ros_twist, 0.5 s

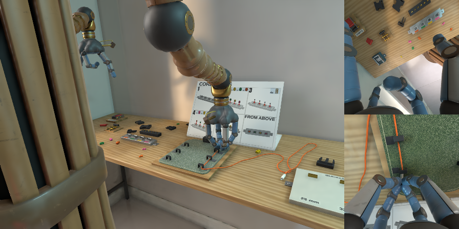R 521 -301 30, 0 0 -100, 92 40 1, 5, tips 0 -13 177, 13 0 177, 0 11 177, -12 0 176. L 578 341 344, 0 0 -100, 0 -100 0, 195, tips 0 110 179, 144 0 159, 0 -110 179, 26 0 114. Base. Camera -325 -431 419, 89 36 -27, 36 -93 -8

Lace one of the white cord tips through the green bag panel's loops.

right_twist: {linear: {x: 0.012, y: -0.006, z: -0.001}, angular: {x: 0.00, y: 0.00, z: 0.00}}
right_gripper: {position: 0.000}
right_thumb: {thumb_x: 0.000, thumb_y: 0.000, thumb_z: 0.000}
right_index: {index_x: 0.000, index_y: 0.000, index_z: 0.000}
right_middle: {middle_x: 0.000, middle_y: 0.000, middle_z: 0.000}
right_ring: {ring_x: 0.000, ring_y: 0.000, ring_z: 0.000}
left_twist: {linear: {x: 0.000, y: 0.000, z: 0.000}, angular: {x: 0.00, y: 0.00, z: 0.00}}
left_gripper: {position: 0.195}
left_thumb: {thumb_x: 0.000, thumb_y: 0.000, thumb_z: 0.000}
left_index: {index_x: 0.000, index_y: 0.000, index_z: 0.000}
left_middle: {middle_x: 0.000, middle_y: 0.000, middle_z: 0.000}
left_ring: {ring_x: 0.000, ring_y: 0.000, ring_z: 0.000}
cmd_vel: {linear: {x: 0.000, y: 0.000}, angular: {z: 0.000}}
